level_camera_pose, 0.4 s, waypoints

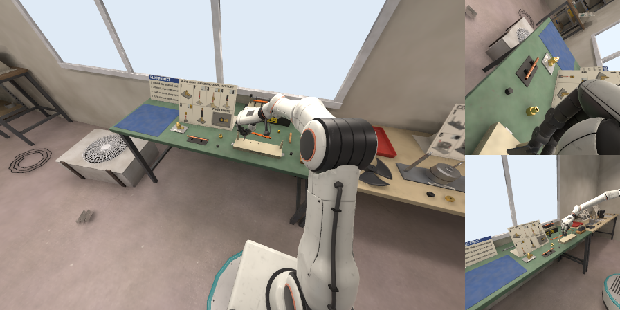R 77 592 709, 5 94 35, -94 -7 32, 0, tips 22 56 176, 34 75 178, 8 76 178, -14 60 80, -31 60 72. Base. Head 20 48. Camera 718, 0 75 67, 100 0 0
R519648427505594535406493532000t500500500i500500500m500500500r500500500l500500500 B500500500 E500500

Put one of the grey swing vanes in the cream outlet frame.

R516653428504593536406492532001t501514496i499494498m500493497l501500500 E499500
